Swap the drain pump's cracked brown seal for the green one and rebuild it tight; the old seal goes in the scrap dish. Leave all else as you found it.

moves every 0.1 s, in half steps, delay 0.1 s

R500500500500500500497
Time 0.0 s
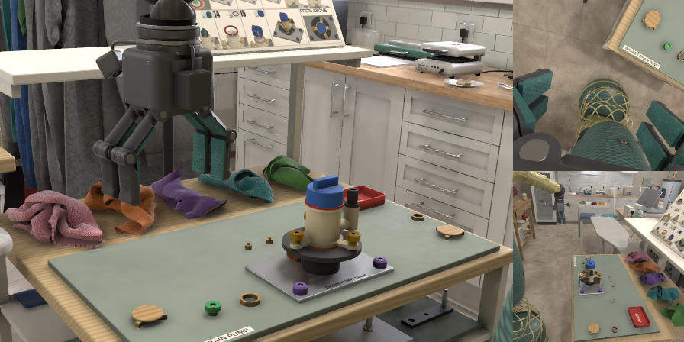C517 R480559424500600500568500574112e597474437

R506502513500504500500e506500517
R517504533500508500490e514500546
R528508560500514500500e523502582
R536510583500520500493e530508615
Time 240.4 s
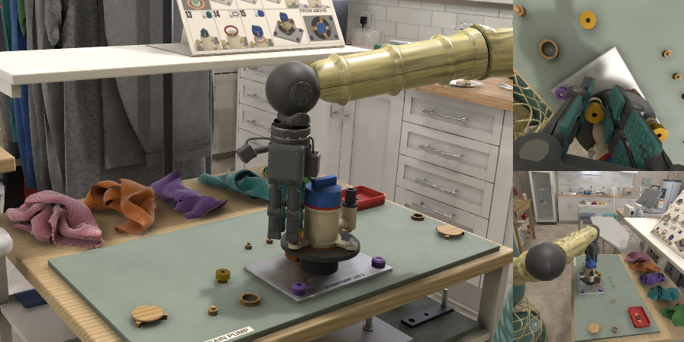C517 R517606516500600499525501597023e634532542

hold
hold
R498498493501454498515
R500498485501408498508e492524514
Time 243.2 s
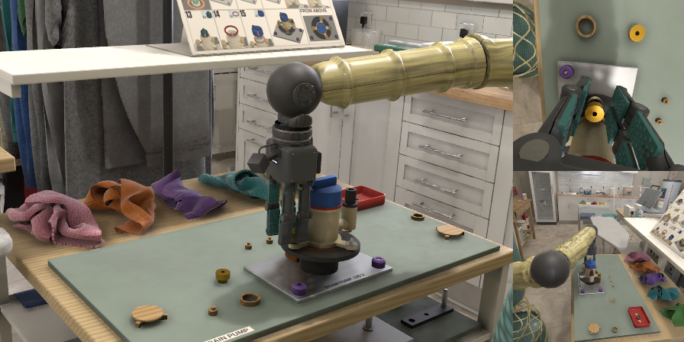C517 R518605513500600500439500579031e633540547

R513500488500390500500e507532516
R514500492500394500500e507532516
R512500496500414500500e506526511
R508500497500444500484e504516506
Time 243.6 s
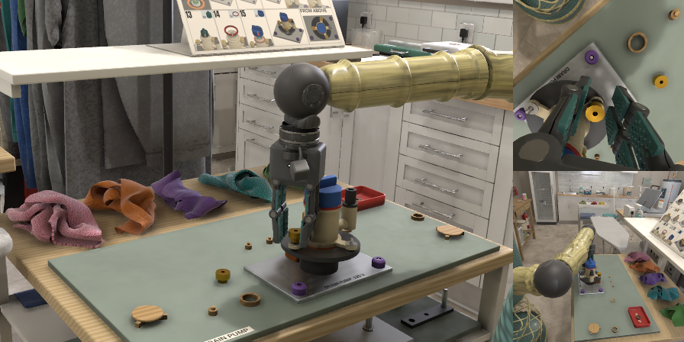C517 R521605511500600500401500516031e635546550

R499500497500504500500
R488500502500566500500e492480493
R485500505500598500500e490472487
R486500507500608500500e491470486
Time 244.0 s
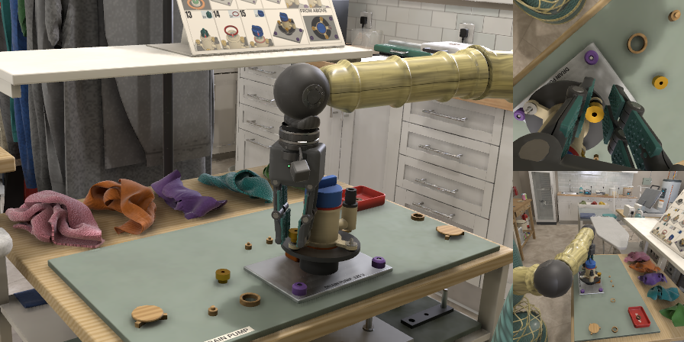C517 R519606511500600500412500547022e634544549

R487500510500610500500e493468484
R490500513500610500504e498468484
R494500515500610500500e498468482
R497500514500608500500e503468482
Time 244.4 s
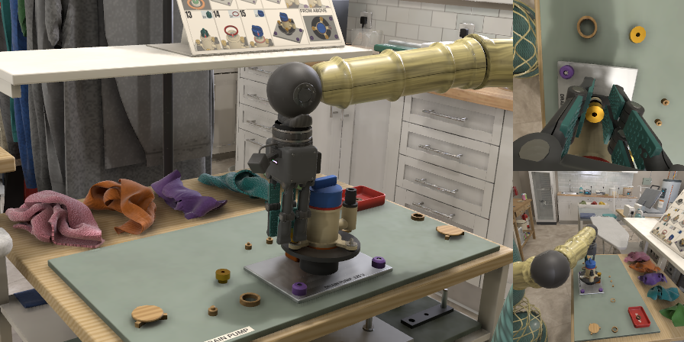C517 R517606514500600500475500597022e633537545

R499500513500588500500e502472484
R501500509500560500514e503482488
R500500500501502498509e498500499
R499498491500436500500e496518511
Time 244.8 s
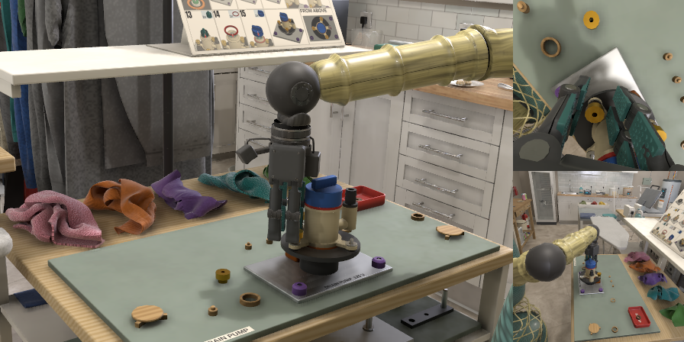C517 R517606516500600500515500599033e633533543

R500500485500400500500e495530517
R505500483500392500500e497532518
R508500484500390500500e502532518
R510498487500390500500e504532517
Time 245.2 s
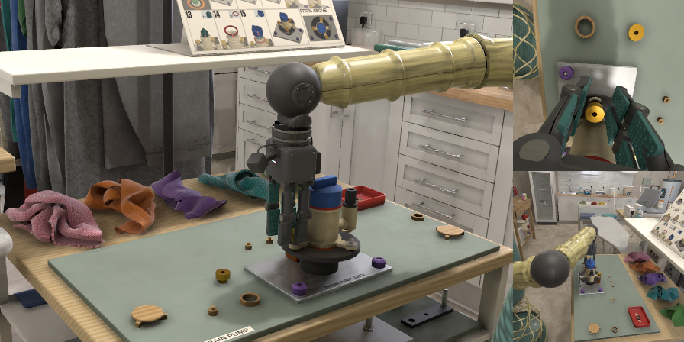C517 R518606513500600500441500581031e633540547

R511500487500392500500e505532515
R512500492500394500500e509532514
R514500497500398500500e509532514
R510500497500430500500
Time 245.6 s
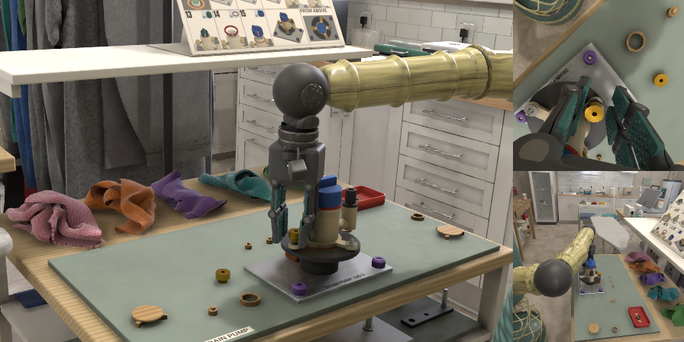C517 R521605511500600500401500514031e635547550

R505500498500472500500
hold
hold
R492500503500544500484
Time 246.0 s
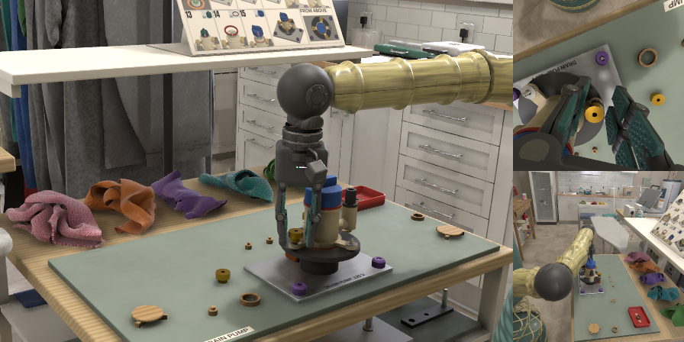C517 R521606510500600500400500502031e635548550

R485500505500588500500e491476490
R485500505500606500500e490474487
R486500508500608500500e492470486
R487500510500610500500e493468484
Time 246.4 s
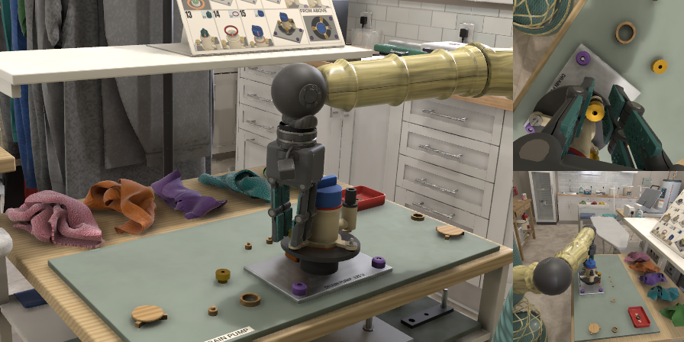C517 R519606512500600500426500568022e633542548

R489500513500610500500e498468484
R490500515500608500504e498468482
R494500515502604501500e503468482
R495500513502584501500e503474486
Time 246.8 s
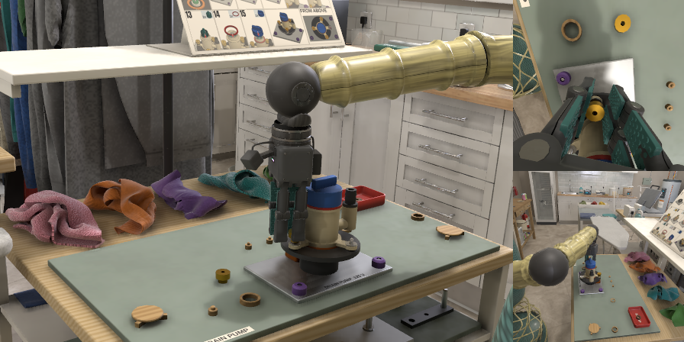C517 R518606515501600499498501600022e633535544

R496500509502552501514e501484492
R496500500502488501509e499502502
R498500488502426501500
R503500482500396500500e498530516
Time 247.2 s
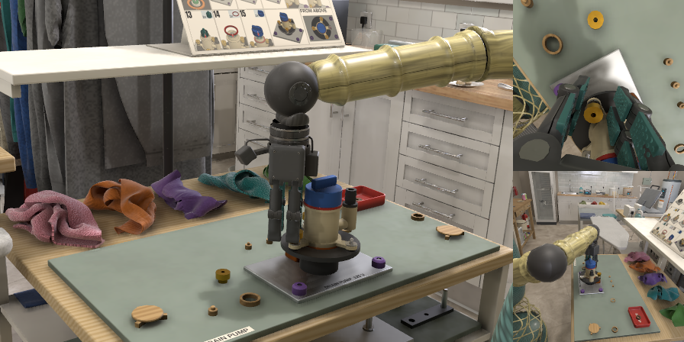C517 R517606515500600500494500600031e633535544

R505500481500390500500e499536519
R508500486500392500500e503534519
R511498487500392500500e504532517
R513498488500390500500e507532516
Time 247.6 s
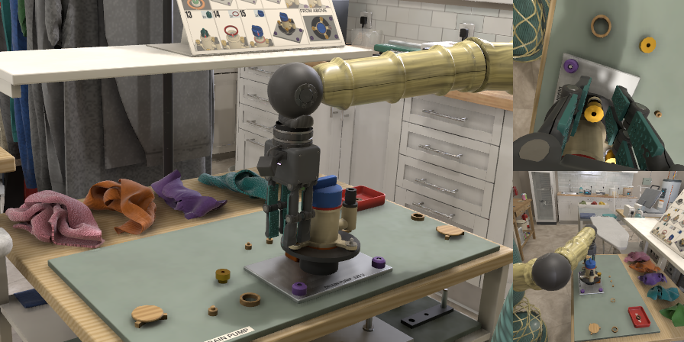C517 R519606512500600500423500564031e633542548

R514500491500392500500e508532514
R510500495500416500500e506526511
R505500498500450500484
R498500499498510499500
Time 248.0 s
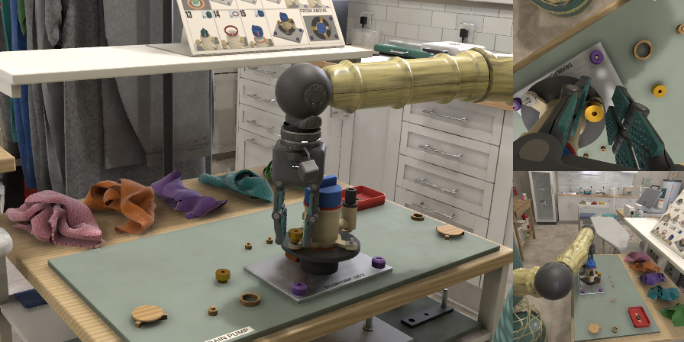C517 R521606511500600500400500508025e635547550

R490500503498570499500e493480491
R485500505500600500500e490472487
R486500509500608500500e491470486
R487500512500608500500e493468484
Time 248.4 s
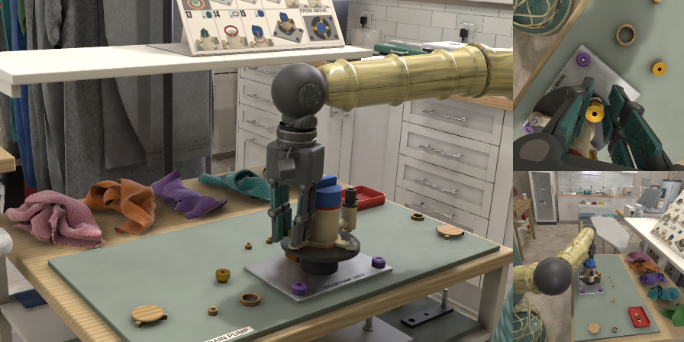C517 R519606512500600499425500566022e633542548

R490500513501608498504e496468483
R494500515503608499500e498468482
R496500516503608499500e503468482
R499500513502588501500e504474484
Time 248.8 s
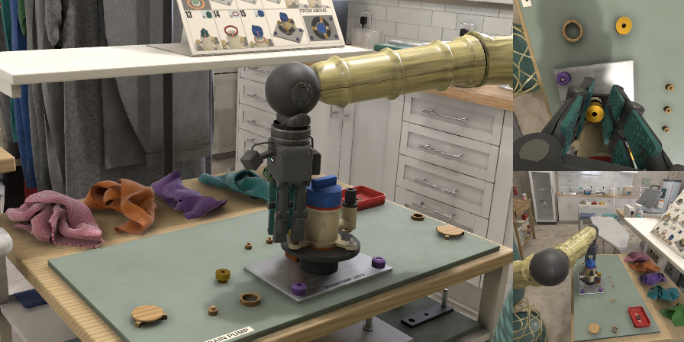C517 R517606515500600499497501600022e633535544

R501500509502556501515
R500500500500494500509
R499498491500430500500e495520513
R501500486502398501500e496532520
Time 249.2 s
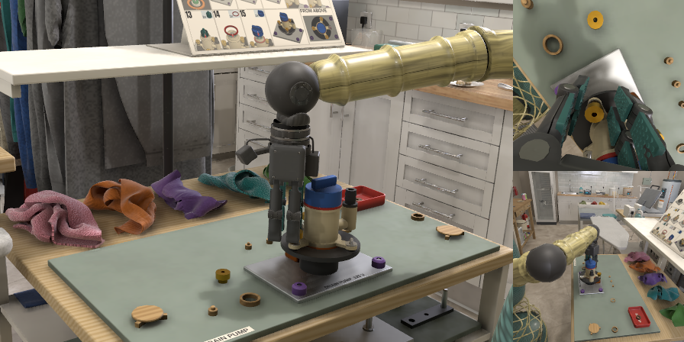C517 R517606515500600499496501600031e633535544

R505502483502390501500e499532519
R508500484500390500500e500532515
R510498487500392500500e500534515
R513500490500392500500e505532515
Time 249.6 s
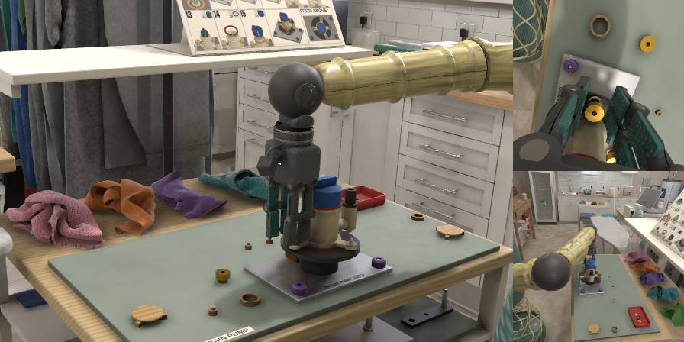C517 R519606512500600500424500565031e633542548

R514500492500392500500e508530514
R511500494500412500500e506524511
R506500496500444500484e503516508
R499500497501504498500
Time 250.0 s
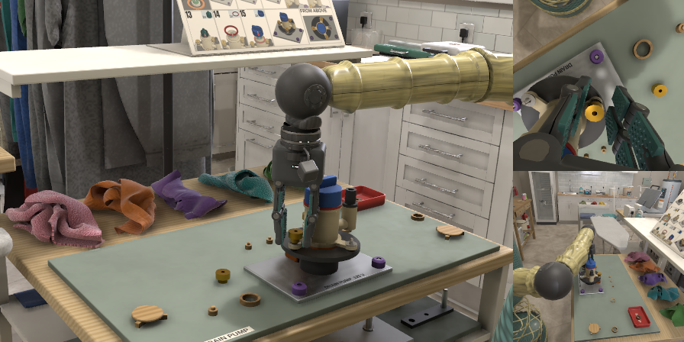C517 R521606511500600500400500508027e635547550

R491500501500566500500e493482491
R485500505500598500500e492474488
R484500507500606500500e491470486
R487500510500610500500e493468484
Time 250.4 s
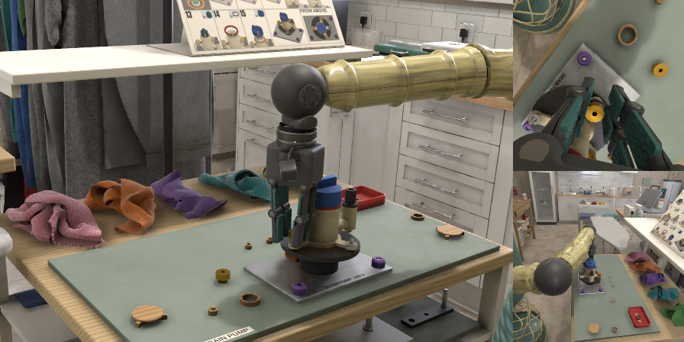C517 R519606512500600500423500564022e633542548

R489500513500610500504e498468484
R492500514500608500500e500468483
R496500516500608500500e503468482
R498500516500604500500e505470483
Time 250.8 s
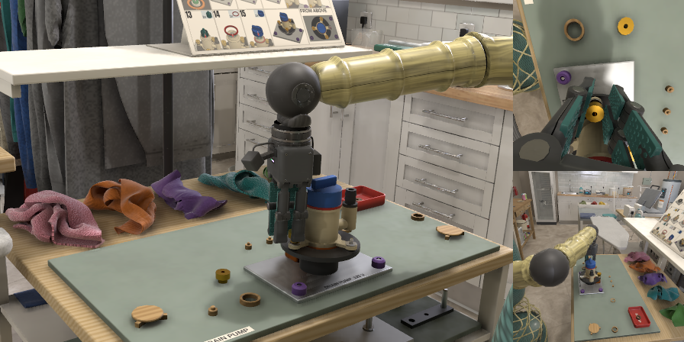C517 R517606515500600499494501600022e633535544

R500500511502568501500e503480488
R500500504502526501500
hold
hold
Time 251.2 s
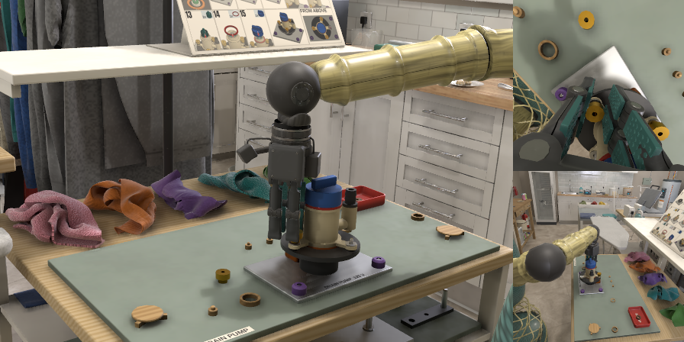C517 R517606516500600500525500597022e634533543

R498500495501454498514
R497498486501408498509e494524515
R500498483500390500500e496536520
R506502485500390500500e501536520
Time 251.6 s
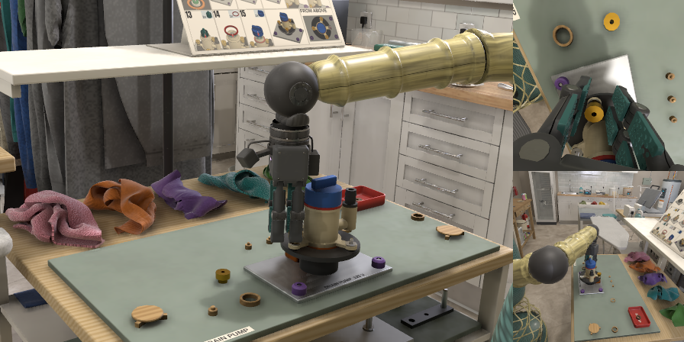C517 R517606514501600500472500596031e633537545

R508502486500392500500e504530517
R510500485500390500500e504532517
R511500487500392500500e509532516
R513500494500398500500e508532514
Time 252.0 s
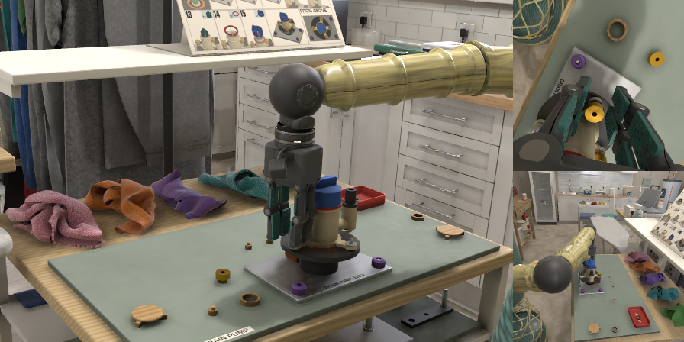C517 R519606511500600500411500545031e634544549

R510500495500418500500e506524511
R506500496500450500484e504514506
R499500497500510500500
R490500503500570500500e493480491
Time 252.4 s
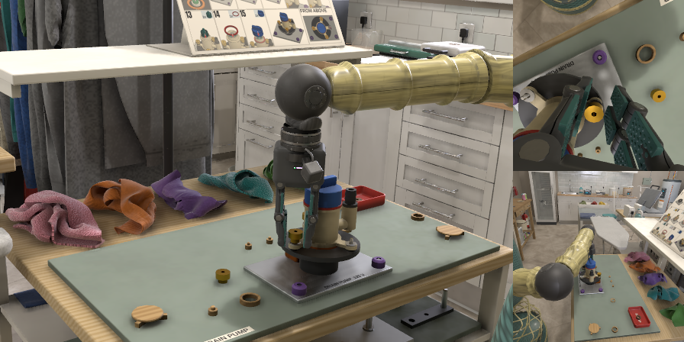C517 R521606511500600500401500514022e635547550

R485500505500600500500e490472487
R484498509500608500500e493470486
R487498512500612500500e493468484
R490498513500610500504e498468484
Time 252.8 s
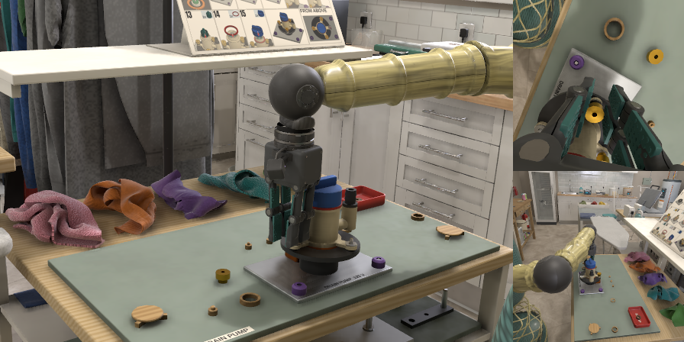C517 R518606512500600500440500580022e633541547

R493498517500610500500e500466483
R496498516500606500500e503468482
R499498513500586500500e504474484
R501498509500556500515e502484490
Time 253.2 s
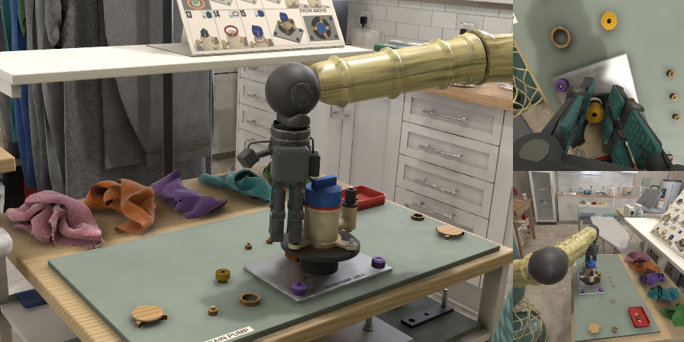C517 R517606516500600499511501599022e633534544

R500498500501494498509e497500501
R500498489502430501500e496520511
R500500483500398500500e496528516
R505500483500392500500e497534518
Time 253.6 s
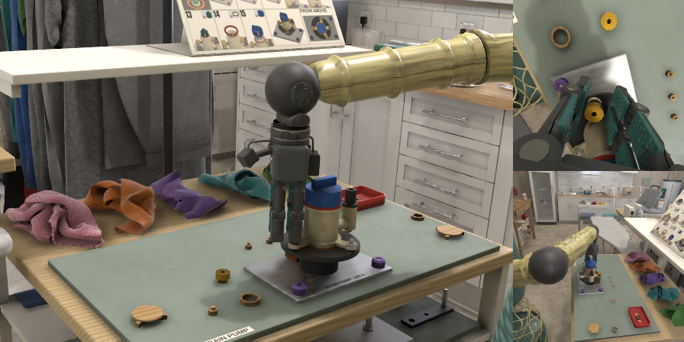C517 R517606514500600500476500597031e633537545

R506500485500390500500e500532517
R510500487500390500500e502532516
R513500488500390500500e505532515
R514500492500394500500e509532514
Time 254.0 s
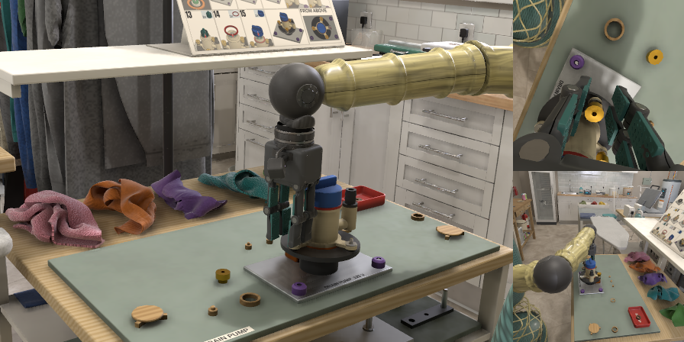C517 R519606511500600500412500548031e634544549

R512500496500414500500e508526512
R508500497500444500484e503518508
R499500497500502500500
R491500501500564500500
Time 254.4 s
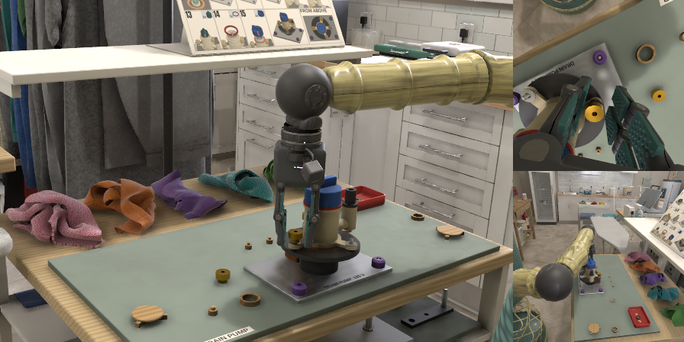C517 R521606511500600500401500513023e635547550

R486498503500600500500e491470486
R484498507500610500500e491472486
R487498510500610500500e491468484
R489500511500608500504e496466483
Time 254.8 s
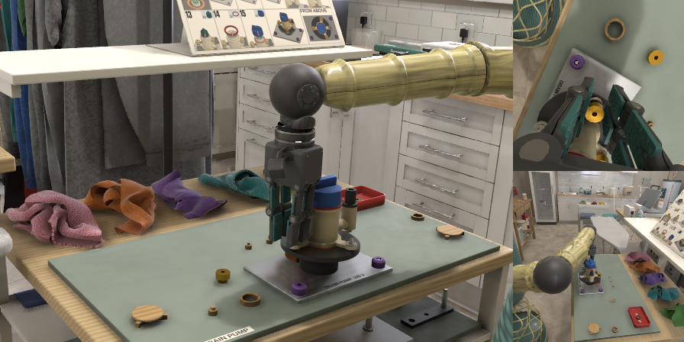C517 R518606512500600500438500579022e633541547

R492500514500608500500e498468484
R496500516500608500500e500470483
R499500513500590500500e501476486
R501500509500562500514e502484490
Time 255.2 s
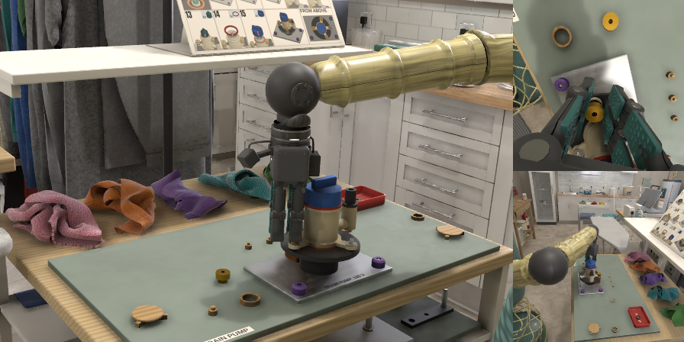C517 R517606515500600500509500600022e633535544

R500500500500502500509e498498499
R500498489500436500500e494516509
R500498485500400500500e494528515
R502500484500392500500e495532517
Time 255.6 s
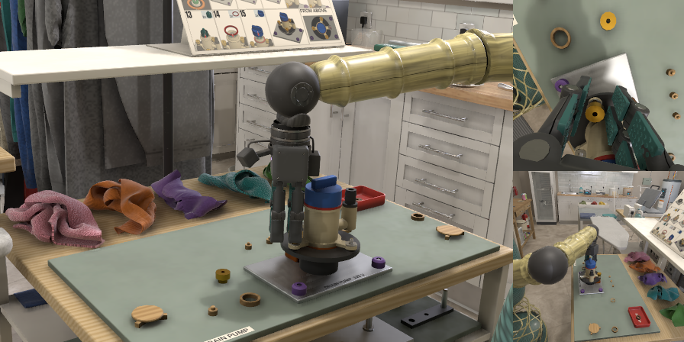C517 R517606514500600500478500597031e633537545

R506500485500392500500e500532517
R510500487500392500500e502532516
R513500490500392500500e505532515
R514500492500392500500e509530514
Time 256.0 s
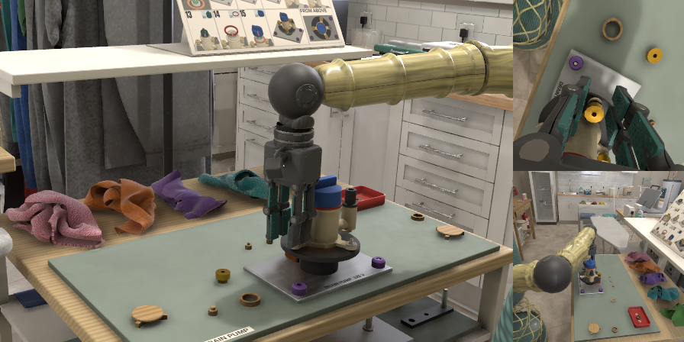C517 R519606511500600500414500551031e633544549

R515500495500398500500e509530514
R510500497500432500500e507522509
R504500500500472500500
R500500500
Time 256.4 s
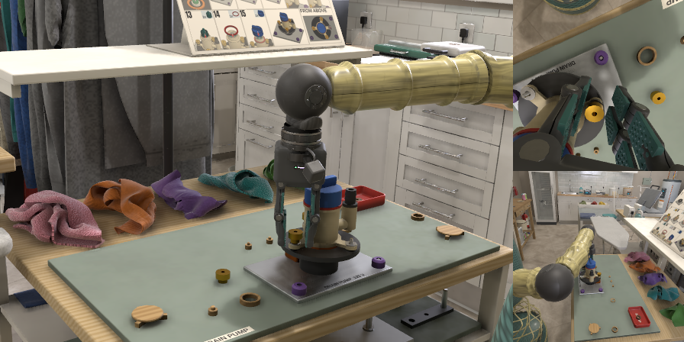C517 R521606510500600500400500502031e635548551

hold
R499500502500504500484
R495500502500536500500
R490500505500578500500e493478491
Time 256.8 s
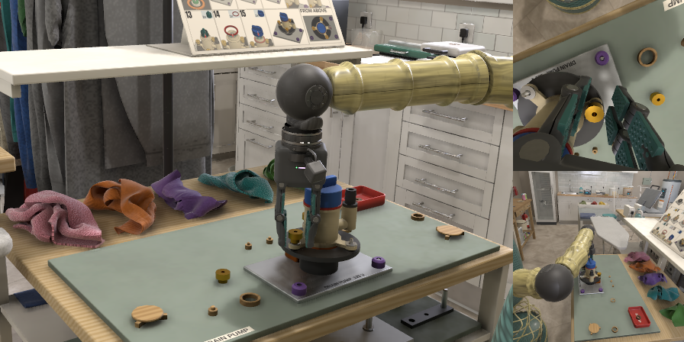C517 R521606511500600500401500512023e635547550

R487500506500600500500e492474488
R486500509500608500500e492470486
R489500513500610500500e493468484
R490500515500612500504e496468483
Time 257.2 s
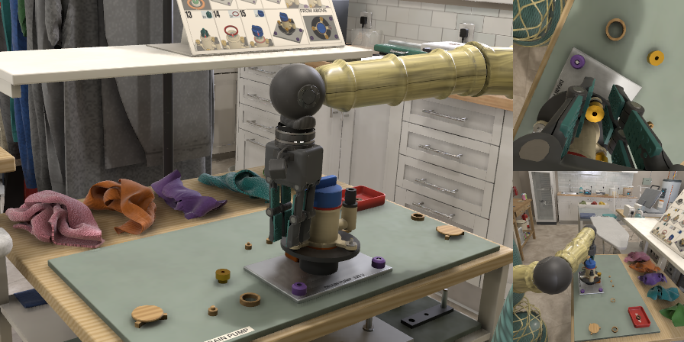C517 R518606512500600500437500578022e633541547

R492500516501612498500e496468483
R495500517501610498500e500468483
R499500514502590501500e504472484
R502500512502562501514e504480489
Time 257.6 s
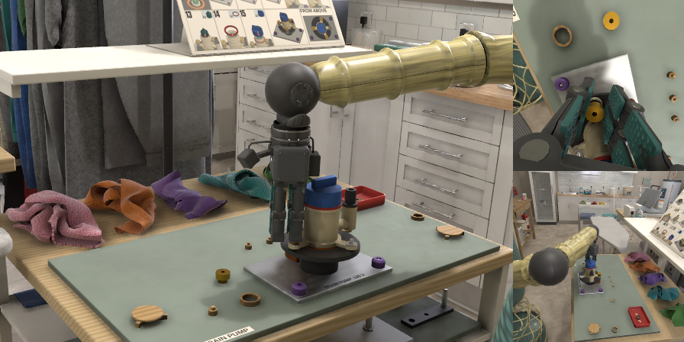C517 R517606515500600499509501600022e633535544

R499500502502504501509e499496497
R498500488501438498500e494516509
R502500484500400500500e494528515
R504500484500392500500e500530517
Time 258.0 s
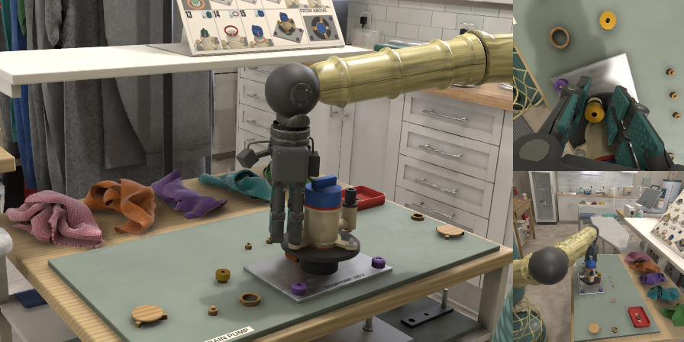C517 R517606514500600500478500597031e633537545

R506498485500392500500e500532517
R510500487500390500500e502534516
R513500490500390500500e507532516
R514498492500392500500e509530514
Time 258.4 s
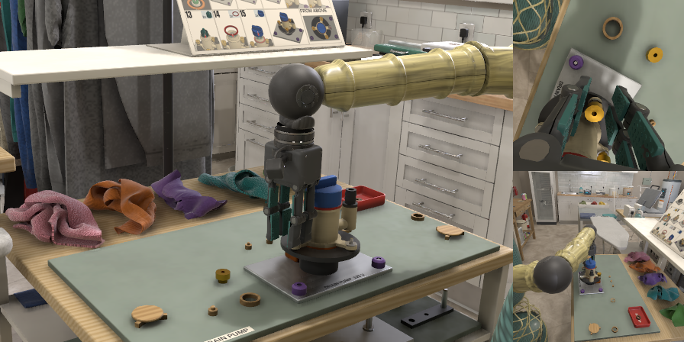C517 R519606512500600500414500550031e634544549

R513498494500410500500e508526512
R509500495500438500484e505518509
R501500498500498500500
R491500501500560500500
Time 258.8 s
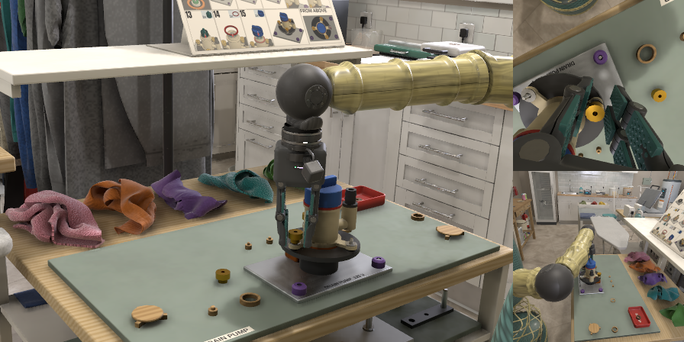C517 R521606511500600500401500512022e635547550

R485500505500598500500e490474487
R486500507500608500500e490474487
R487500512500610500500e493470484
R490500513500610500504e498468484
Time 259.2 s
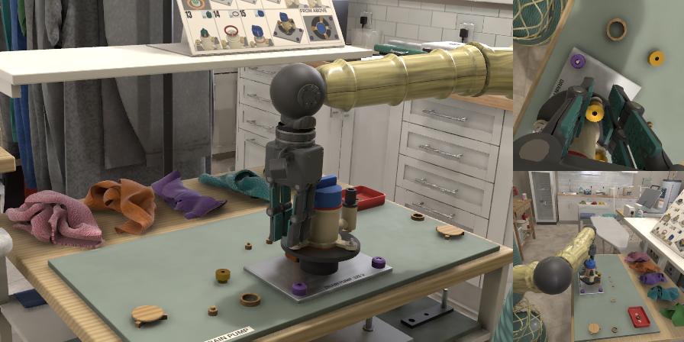C517 R518606512500600500436500577022e633541548

R493500517500610500500e500470483
R496500516501608498500e500468483
R499500514501592498500e501472486
R500500511503564499514e500480489
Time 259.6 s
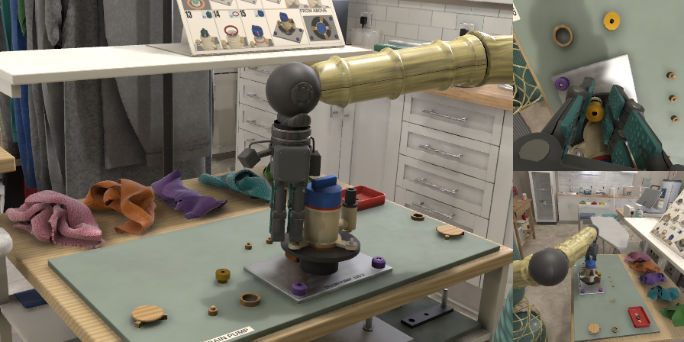C517 R517606515500600499509501600022e633535544

R499500502502508501509
R500500489500442500500
R502500484500402500500e496528516
R504500484500390500500e497536518
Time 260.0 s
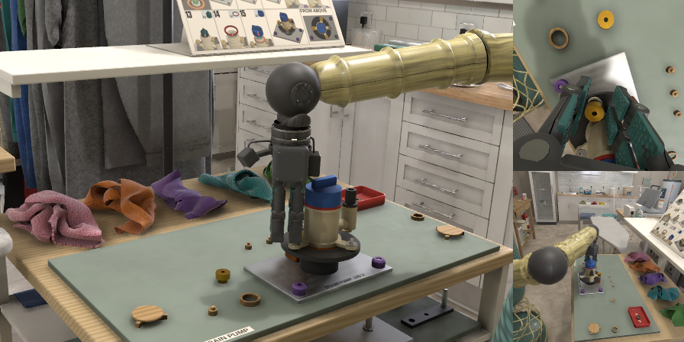C517 R517606514500600500480500598031e633537545

R506500485500390500500e500534517
R510500487500390500500e502530516
R511500487500390500500e507530516
R512500492500392500500e507532516
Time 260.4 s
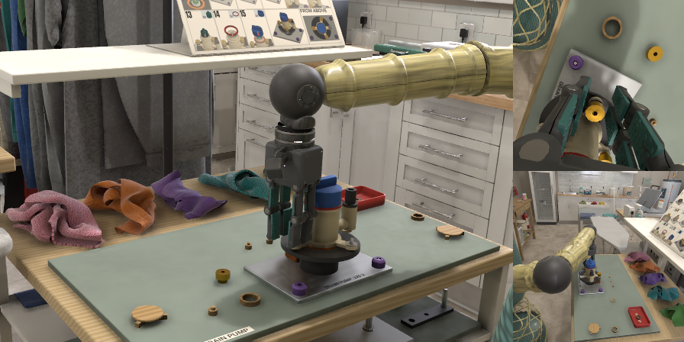C517 R519606511500600500415500552031e634544549

R513500494500408500500e504530512
R509500495500436500484
R501500498500490500500
R493500502500554500500
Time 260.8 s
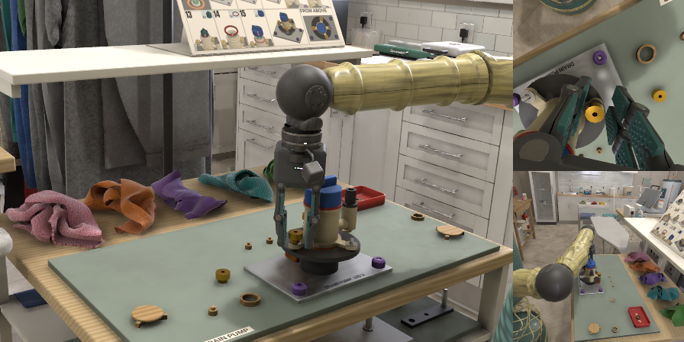C517 R521606511500600500401500511022e635548550

R488500504500594500500e492474488
R486500507500608500500e490474487
R487500510500612500500e491470486
R489500513500612500504e496468483
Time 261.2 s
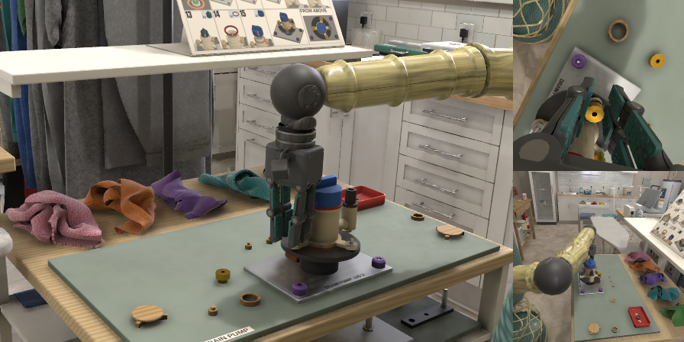C517 R518606512500600500435500576022e633542548

R494500515500610500500e498468482
R496500516501608498500e500468483
R500500517501606498500e503468482
R501498513500576500500e503476486
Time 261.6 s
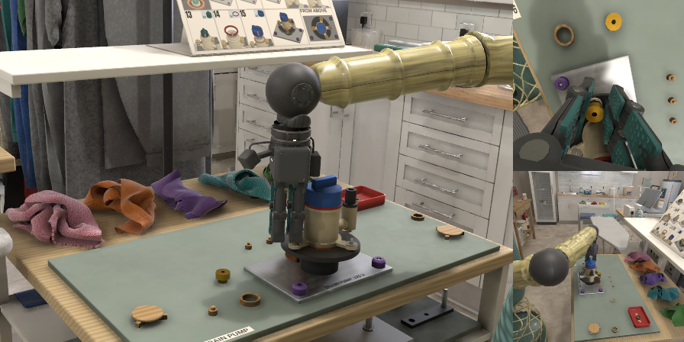C517 R517606516500600500510500599022e633535544

R500498504500532500500e502490494
R499498502
hold
R500498500500498500515
